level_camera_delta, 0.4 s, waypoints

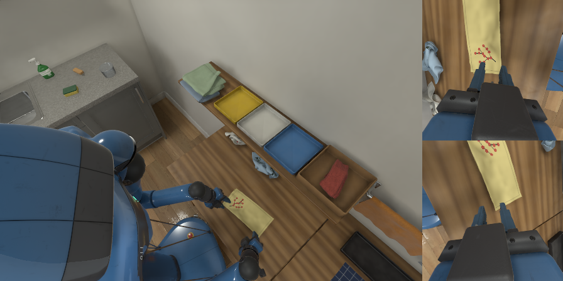R 96 1063 137, 17 82 55, 75 -47 47, 33. L -22 1064 299, 51 86 -1, -76 44 -47, 34. Base. Camera 1138, -7 84 54, 100 9 0

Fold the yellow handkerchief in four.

R492495518495535522500 L538497520494535522500 B500500500
